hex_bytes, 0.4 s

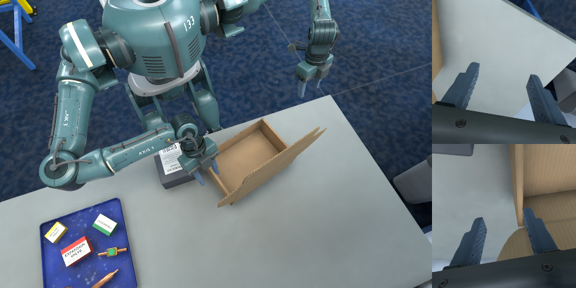R -30 743 228, 27 90 -35, 77 1 63, 47. L 315 698 528, 12 98 -17, 83 0 56, 60. Base. Camera 876, -1 91 42, 100 1 0

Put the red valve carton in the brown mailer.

9482D97DE6B2884489433800800800800800800735800800800
